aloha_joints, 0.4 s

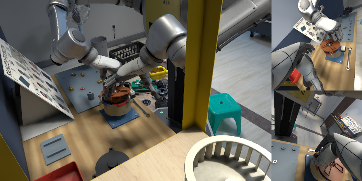R joints 100 27 -105 75 -25 66 79, 519 100 90, -3 2 -100, -79 62 4, 12, tips 15 31 134, 16 71 136, 7 47 80, -11 43 71. L joints 112 84 -127 104 -40 34 132, 577 275 153, 0 0 -100, -57 82 0, 104, tips 6 29 124, 25 -129 124, 7 -129 125, -11 -131 120. Torso joints 658. Base. Camera 930 704 553, -53 -63 -56, -72 69 -8
[1.963, 1.468, -2.209, 1.819, -0.690, 0.585, 2.304, 1.00, 0.006, 0.029, 0.124, 0.025, -0.129, 0.124, 0.007, -0.129, 0.125, -0.011, -0.131, 0.120, 1.749, 0.476, -1.838, 1.313, -0.430, 1.144, 1.380, 0.12, 0.015, 0.031, 0.134, 0.016, 0.071, 0.136, 0.007, 0.047, 0.080, -0.011, 0.043, 0.071, 0.658, 0.000, 0.000, 0.000]

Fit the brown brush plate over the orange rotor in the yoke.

[1.963, 1.468, -2.209, 1.819, -0.690, 0.585, 2.304, 1.00, 0.006, 0.029, 0.124, 0.025, -0.129, 0.124, 0.007, -0.129, 0.125, -0.011, -0.131, 0.120, 1.748, 0.474, -1.838, 1.305, -0.429, 1.148, 1.377, 0.03, 0.016, 0.036, 0.134, 0.017, 0.062, 0.135, 0.007, 0.047, 0.080, -0.011, 0.043, 0.071, 0.658, 0.000, 0.000, 0.000]
